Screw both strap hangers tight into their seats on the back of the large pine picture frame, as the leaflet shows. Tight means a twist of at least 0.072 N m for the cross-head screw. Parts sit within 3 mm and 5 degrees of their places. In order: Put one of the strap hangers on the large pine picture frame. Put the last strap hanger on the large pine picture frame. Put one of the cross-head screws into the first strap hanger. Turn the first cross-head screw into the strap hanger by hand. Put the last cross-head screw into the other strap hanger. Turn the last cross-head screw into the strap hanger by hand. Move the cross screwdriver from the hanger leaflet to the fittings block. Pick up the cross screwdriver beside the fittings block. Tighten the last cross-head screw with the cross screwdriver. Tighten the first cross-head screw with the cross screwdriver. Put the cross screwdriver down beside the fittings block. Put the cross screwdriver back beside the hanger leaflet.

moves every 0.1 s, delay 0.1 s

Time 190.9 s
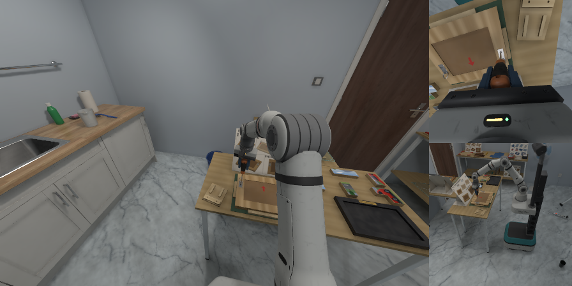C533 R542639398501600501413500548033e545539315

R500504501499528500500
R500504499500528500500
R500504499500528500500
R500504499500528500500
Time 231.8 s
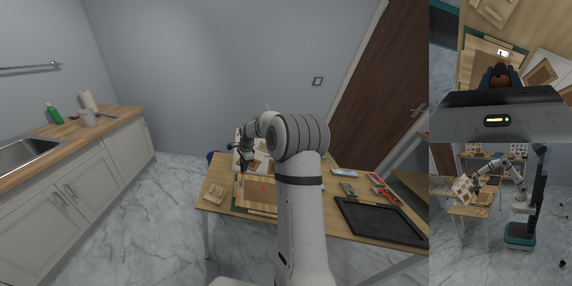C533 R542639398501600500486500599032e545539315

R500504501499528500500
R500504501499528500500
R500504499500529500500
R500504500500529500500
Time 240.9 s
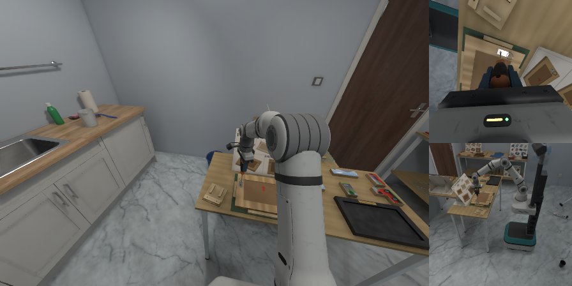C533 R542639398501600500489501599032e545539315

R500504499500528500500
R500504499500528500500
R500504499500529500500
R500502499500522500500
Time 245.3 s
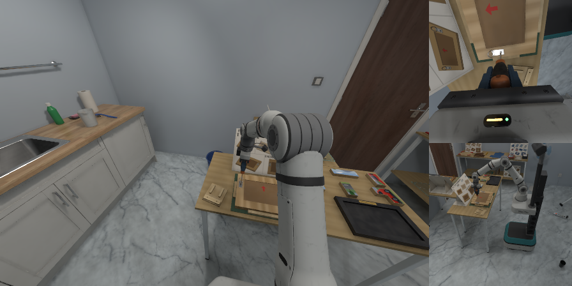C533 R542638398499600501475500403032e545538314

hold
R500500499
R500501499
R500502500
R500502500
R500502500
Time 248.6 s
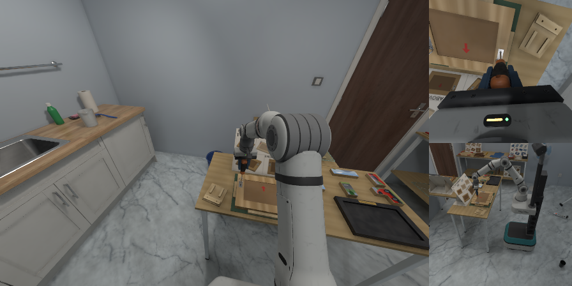C533 R542639398500600501400500503032e545539315

R500504500500528500500
R500504500500528500500
R500504501499528500500
R500504501499528500500
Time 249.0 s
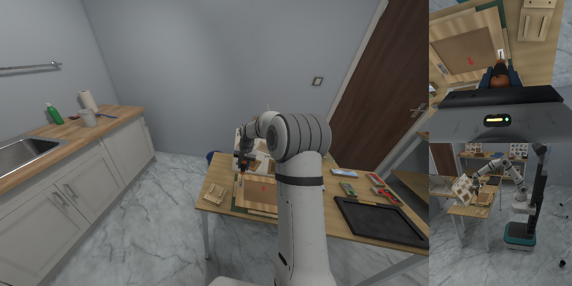C533 R542639398501600501409500542032e545539315

R500504500500528500500
R500504498501528500500
R500504500500528500500
R500504501499528500500
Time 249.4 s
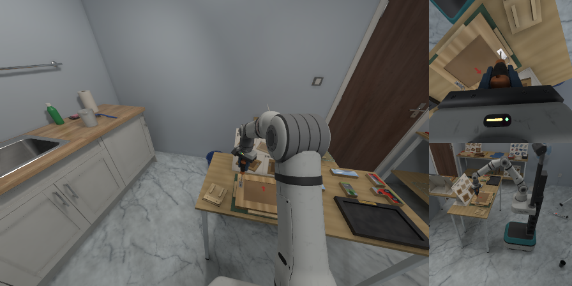C533 R542639398501600501433500574032e545539315

R500504501499528500500
R500504500500528500500
R500504498501528500500
R500504500500529500500
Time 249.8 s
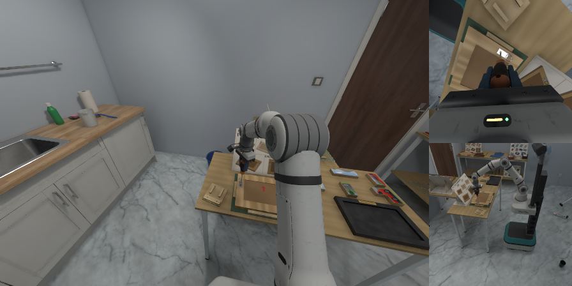C533 R542639398501600500467501594032e545539315

R500504500500529500500
R500504500500528500500
R500504500500528500500
R500504500500528500500
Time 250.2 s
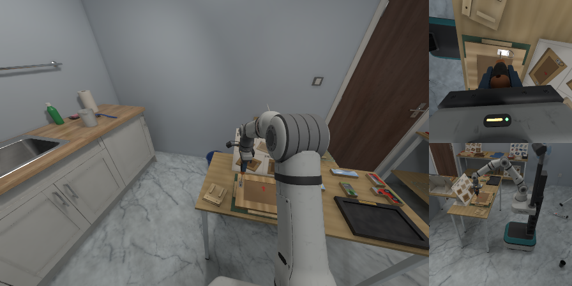C533 R542639398501600499512500599032e545539316

R500502500500521500500
R500499500500508500500
R500498499500499500500
R500498500500496500500
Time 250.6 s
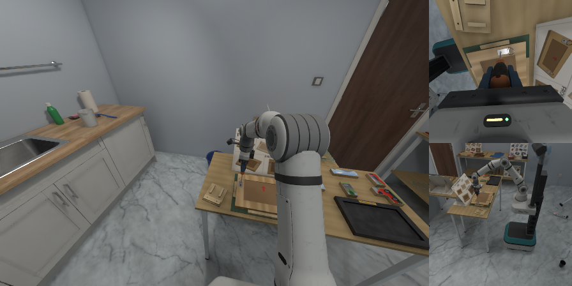C533 R542639398501600499529501596032e545539315

R500498500500496500500
R500498500
R500498500
R500497500
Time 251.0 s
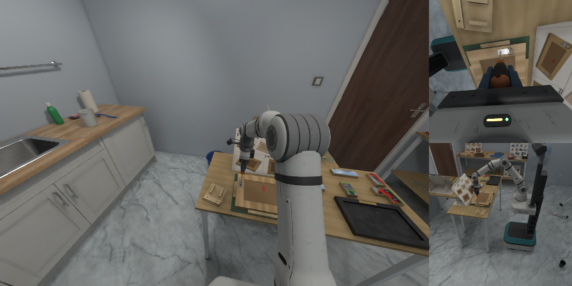C533 R542639398501600499525501597032e545539315

hold
R500499500
hold
hold
hold
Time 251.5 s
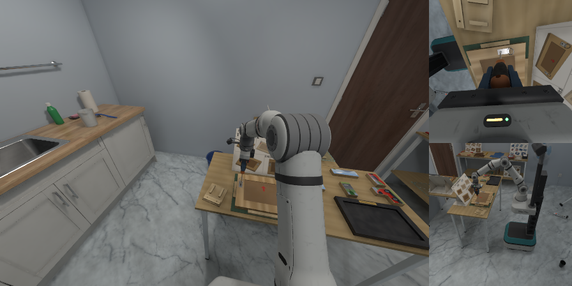C533 R542638398501600499525501597032e545539315

hold
R500499500
hold
R500499500500490500500
R499499500500473500500
R499500500500461500500
R500500500500457500500
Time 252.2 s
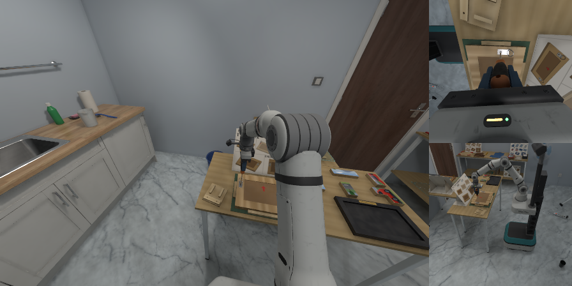C533 R542638398501600500484501599032e545539315

R500500500500456500500
R500499500500456500500
R500499500500456500500
R500499499500456500500
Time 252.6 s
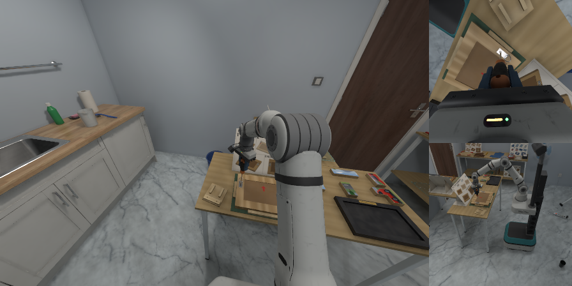C533 R542638398501600500434501575032e545538314

R500500499500456500500
R500500499500456500500
R500500499500456500500
R500500499500456500500
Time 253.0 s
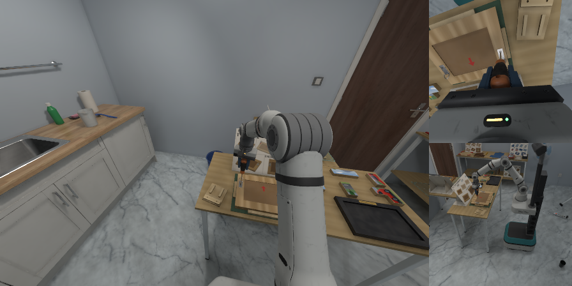C533 R542638398501600501402500521032e545538314

R501500499500456500500
R500500501499456500500
R500499500500456500500
R500499500500455500500
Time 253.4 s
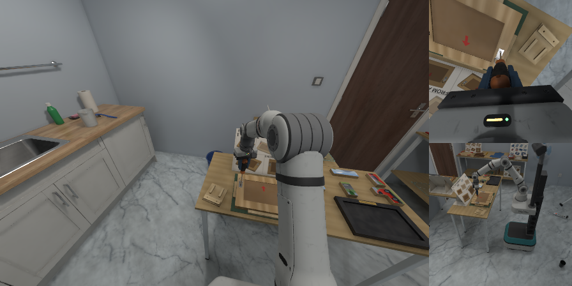C533 R542638398500600501409500459032e545538314

R500499500500455500500
R500500500500456500500
R500500500500456500500
R500499500500456500500
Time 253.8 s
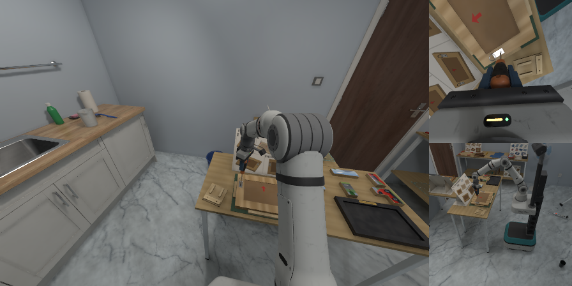C533 R542638397499600501452500412032e545538314

R500499500500465500500
R500500500500482500500
hold
hold
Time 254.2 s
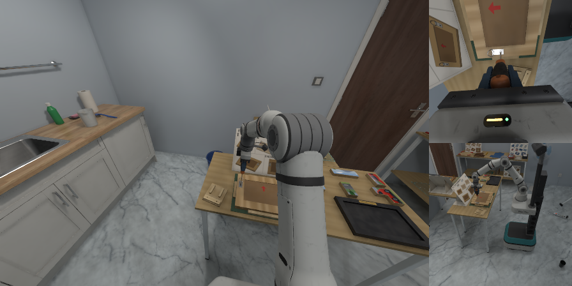C533 R542638398499600500482500402032e545538314

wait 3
R500501500
R500502500
R500503499
R500502499
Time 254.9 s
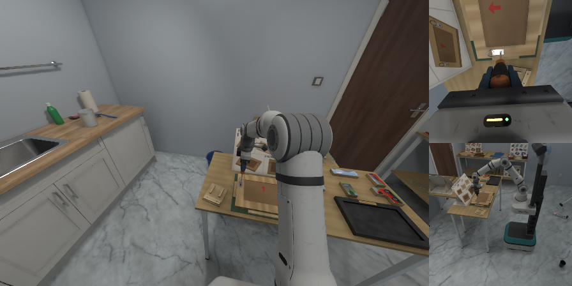C533 R542639397499600500482500402032e545539314

R500502500
R500503500
hold
R500502500
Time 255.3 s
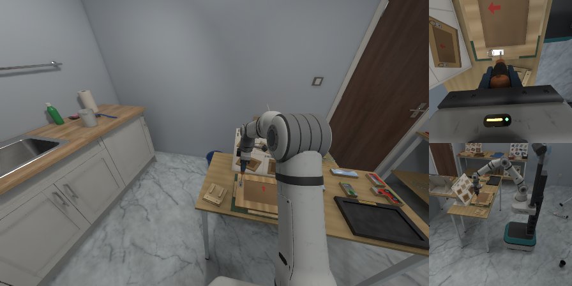C533 R542639398499600500482500402032e545539315

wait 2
R500502500
hold
R500503500
R500504500
hold
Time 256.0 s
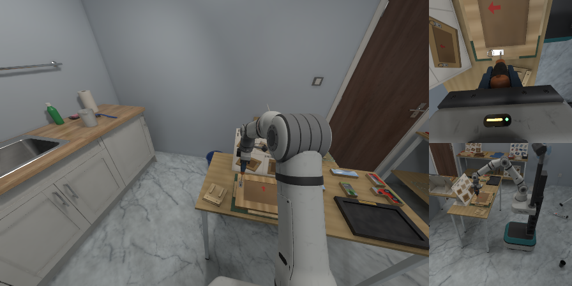C533 R542639398499600500482500402032e545539315

R500504500500506500500
R500504500500517500500
R500504500500525500500
R500504500500527500500
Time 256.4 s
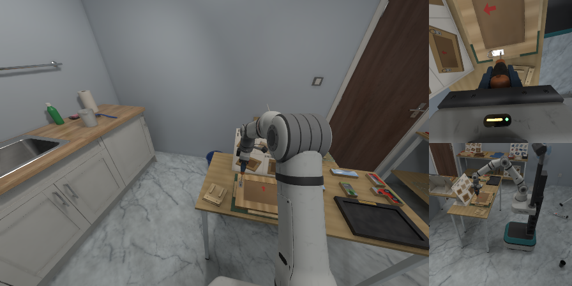C533 R542639398499600501462500407032e545539315

R500504500500528500500
R500504500500528500500
R500504500500528500500
R500504500500528500500
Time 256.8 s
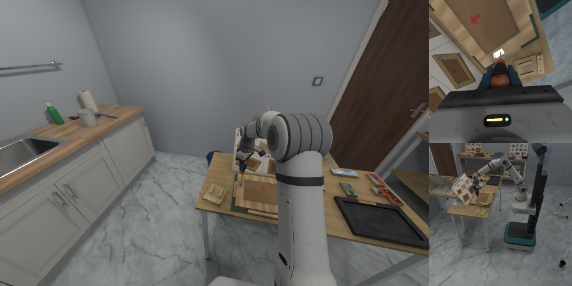C533 R542639398500600501430501429032e545538315

R500504501499528500500
R500504501499528500500
R500504500500528500500
R500504500500528500500
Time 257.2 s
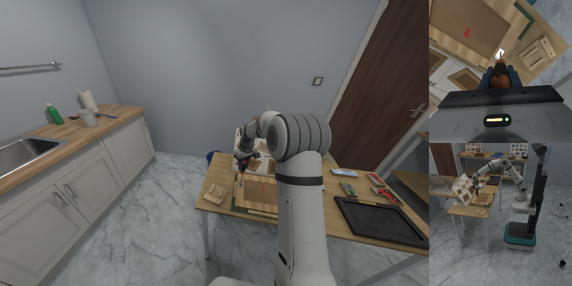C533 R542639398500600501407500462032e545539315

R500504500500528500500
R500504500500528500500
R500504500500528500500
R500504500500528500500
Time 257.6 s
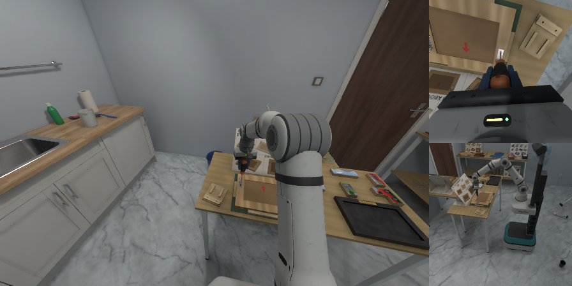C533 R542639398501600501400501501032e545539315

R500504500500528500500
R500504500500528500500
R500504500500529500500
R500504500500529500500
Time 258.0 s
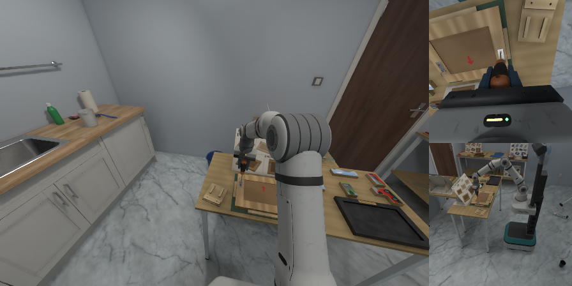C533 R542639398501600501411501545032e545539315

R500504500500524500500
R500504500500517500500
R500504501499512500500
R500504500500510500500
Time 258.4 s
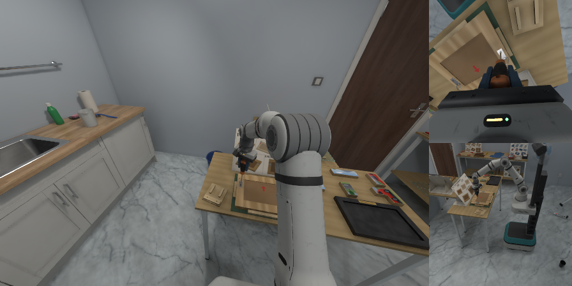C533 R542639398501600501422501563032e545539315

R500504500500509500500
R500504500500509500500
R500504500500510500500
R500504500500510500500
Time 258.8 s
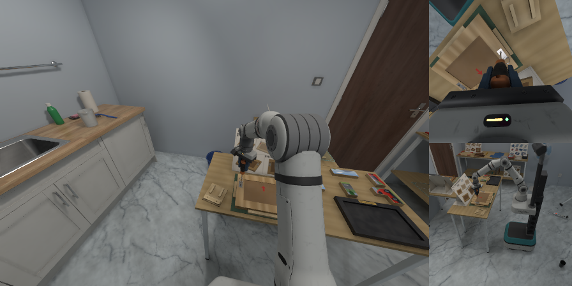C533 R542639398501600500431501573032e545539315

R500504500500510500500
R500504500500509500500
R500504500500509500500
R501504500500510501500
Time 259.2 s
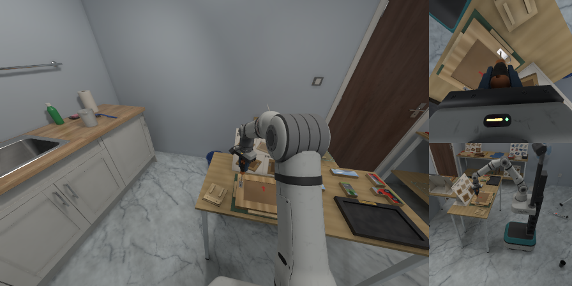C533 R542639398502600501441500581032e545539315

R501504500500510501500
R500504500500510500500
R500504500500510500500
R500504500500510500500
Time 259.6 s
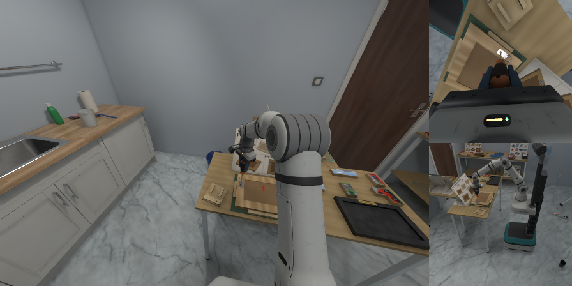C533 R542639398501600500453500588032e545539315

R500500500500500500500
hold
hold
hold
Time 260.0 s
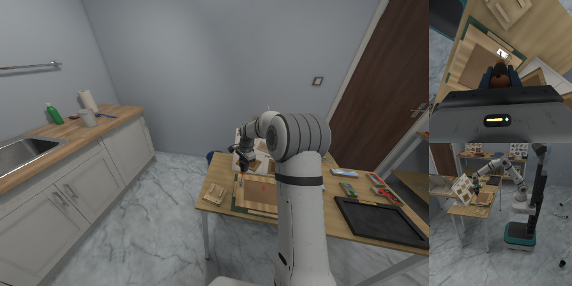C533 R542639398501600500453500588032e545539315

hold
hold
R500501500
hold
R500502501
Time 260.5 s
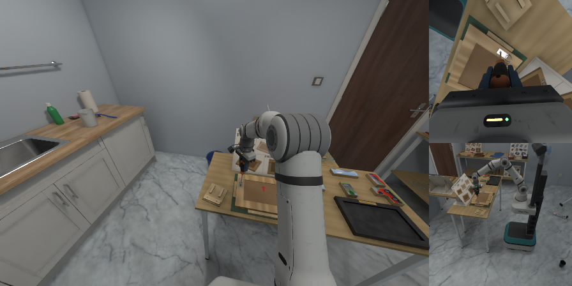C533 R542639398501600500453500588032e545539315

R500503500
R500503501500501500500
R500503501500502500500
R500502501500503500500
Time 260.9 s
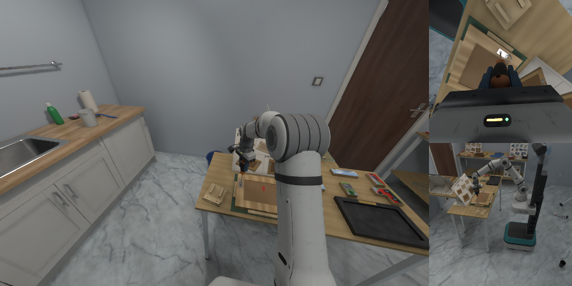C533 R542639398501600500455501589032e545539315

hold
R500502500501502500500
hold
R500502500
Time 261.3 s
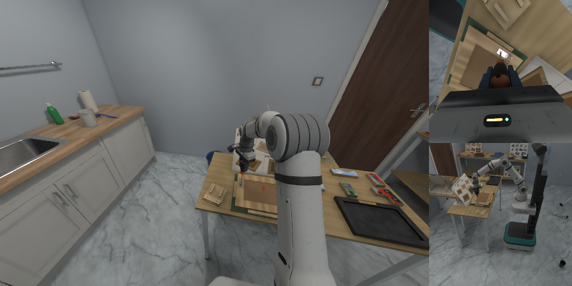C533 R542639398501600500456501590032e545539315

R500500500500500500500
hold
hold
hold
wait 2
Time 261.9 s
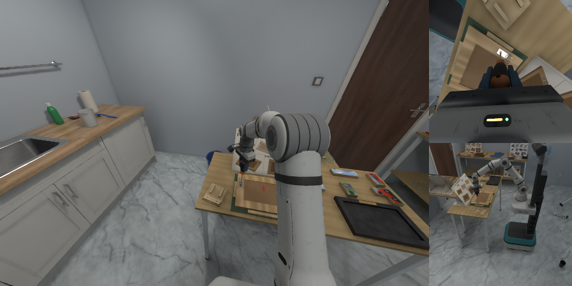C533 R542639398501600500456501590032e545539315

hold
hold
hold
hold
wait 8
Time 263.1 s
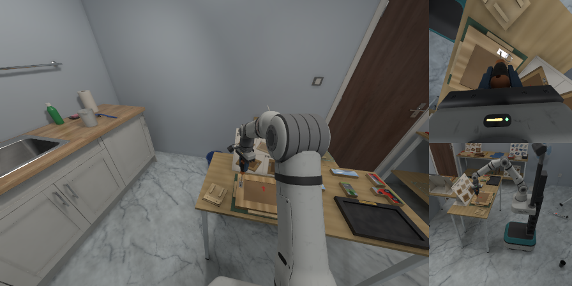C533 R542639398501600500456501590032e545539315

hold
hold
hold
hold
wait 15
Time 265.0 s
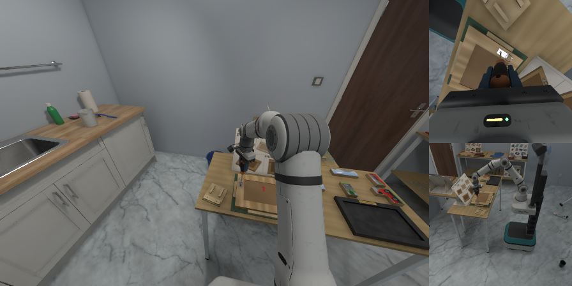C533 R542639398501600500456501590032e545539315

R500501500
R499502500
hold
R499503500500501500500
hold
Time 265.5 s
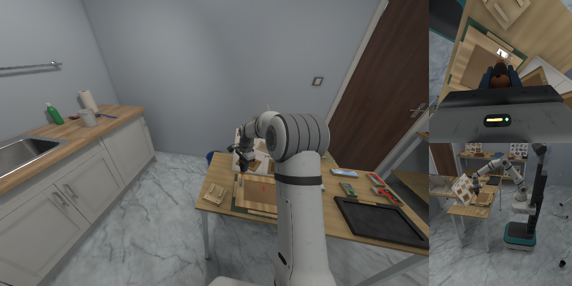C533 R542640398502600500457501590032e545539315

hold
R501503500500501501500
hold
R500503500
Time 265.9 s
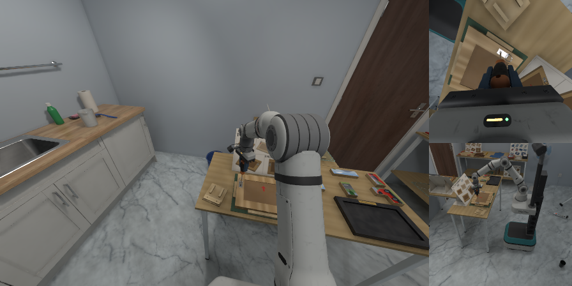C533 R542639398501600500458500591032e545539315

hold
hold
hold
hold
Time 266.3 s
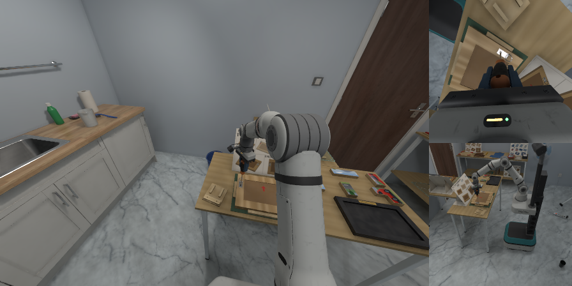C533 R542639398501600500458500591032e545539315

hold
hold
hold
hold
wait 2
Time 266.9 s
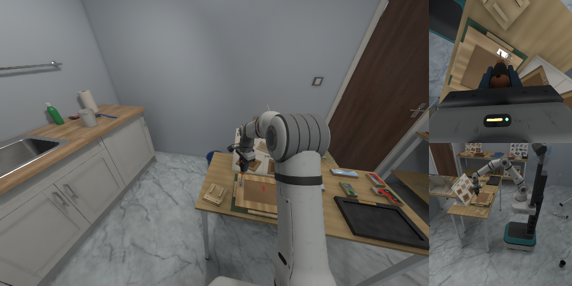C533 R542639398501600500458500591032e545539315

hold
hold
hold
hold
hold
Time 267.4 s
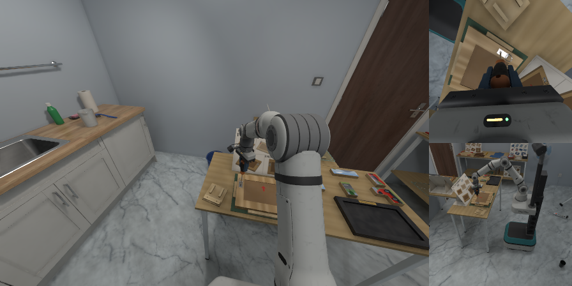C533 R542639398501600500458500591032e545539315

hold
hold
hold
hold
hold
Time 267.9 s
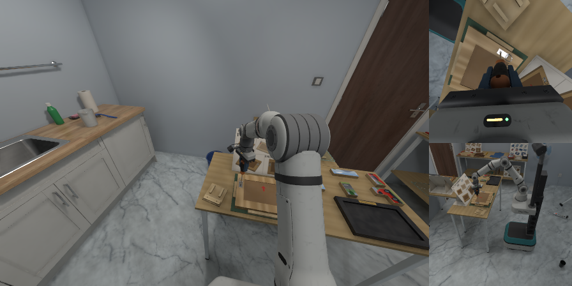C533 R542639398501600500458500591032e545539315

hold
R499503500500501500500
R500503500500502500500
hold
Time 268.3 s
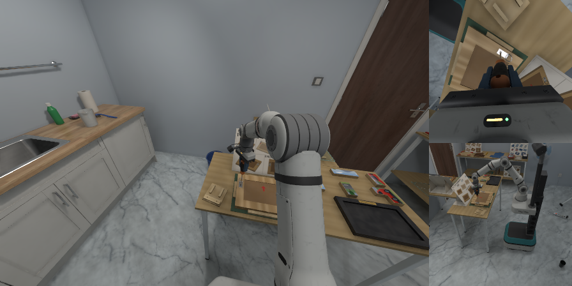C533 R542639398502600500459501591032e545539315

hold
hold
hold
hold
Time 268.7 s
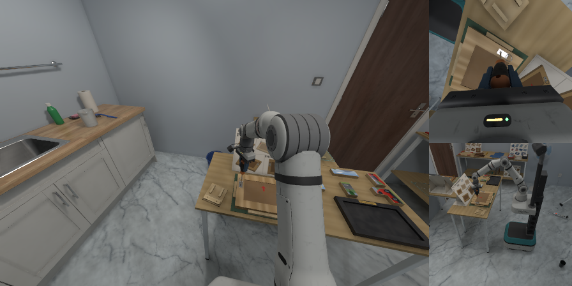C533 R542639398501600500459500591032e545539315

hold
hold
hold
hold
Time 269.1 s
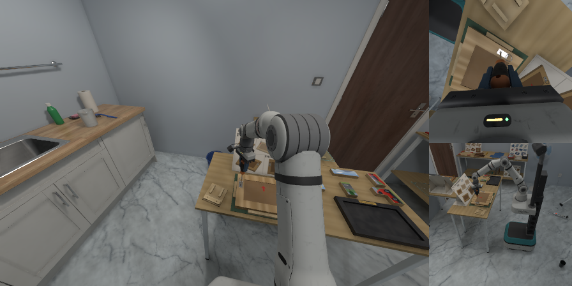C533 R542639398501600500459500591032e545539315

hold
hold
hold
hold
hold
